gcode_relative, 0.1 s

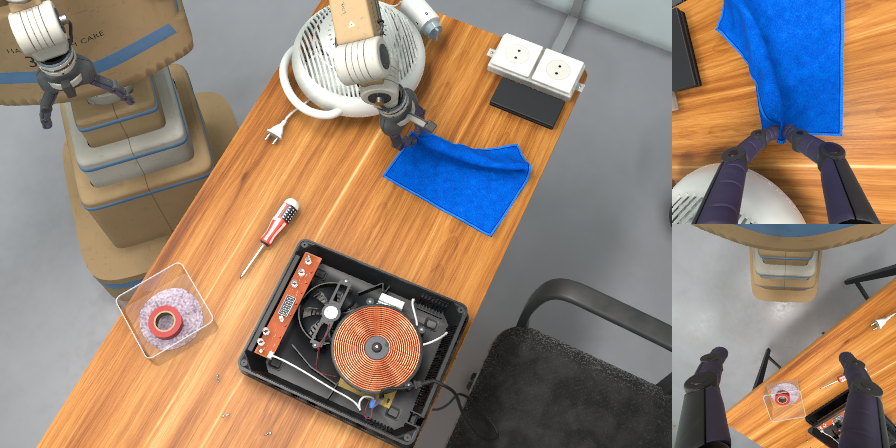R 284 5 261, 0 0 -100, 0 100 0, 126, tips 0 -74 146, 0 74 147. L 419 568 71, 2 30 -95, 60 -77 -23, 0, tips 0 6 147, 0 -11 148. Camera 1157 239 1488, -39 8 -92, 30 95 -4

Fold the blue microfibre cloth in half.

T2 G91 G1 X-0.1 Y0.1 Z0.0 A0.0 B0.0 C0.0 S0.4
